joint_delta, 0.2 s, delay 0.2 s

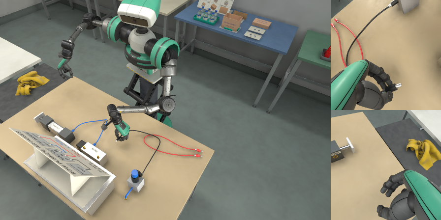R joints 37 84 -38 122 68 -75 93, 428 -324 205, -2 43 -90, 63 -70 -34, 25, tips 15 27 124, 24 67 125, 6 67 125, -10 40 66, -22 40 59. L joints 31 29 -31 95 26 -115 135, 469 234 66, 13 -33 -93, 29 -89 36, 9, tips 14 -35 124, 24 -59 125, 6 -59 125, -10 -43 56, -22 -42 51. Torso joints 324. Base. Camera 880 918 1184, -52 -42 -74, -66 75 4

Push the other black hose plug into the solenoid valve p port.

R500501500500500500500499t500500500i500500500m500501501r500500500l501500499 L559467482384480551461491t503483494i499508497m499509496r500500500l500500500 B500500500
